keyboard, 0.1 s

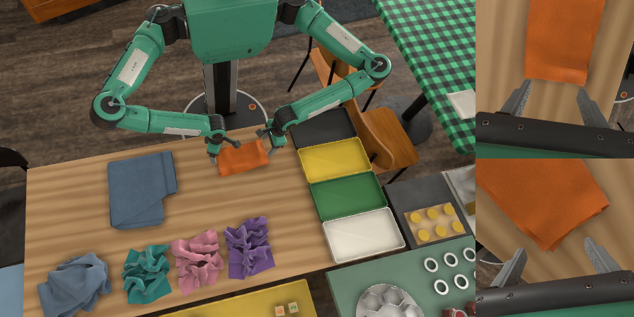R -47 1247 592, 0 100 0, -26 0 -97, 88. L 168 1214 609, -20 98 -5, -24 0 97, 70. Base. Camera 1293, 3 91 41, 100 -3 0

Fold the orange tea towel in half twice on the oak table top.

R> d3 r3 s4 q4 z4
